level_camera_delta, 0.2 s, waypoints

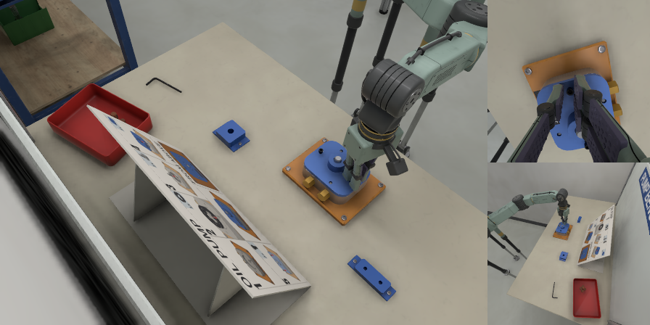R 225 693 449, 0 100 0, -91 0 -41, 13. Base. Camera 766, -1 82 57, 100 1 0

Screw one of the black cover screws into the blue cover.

R500501500500483500500
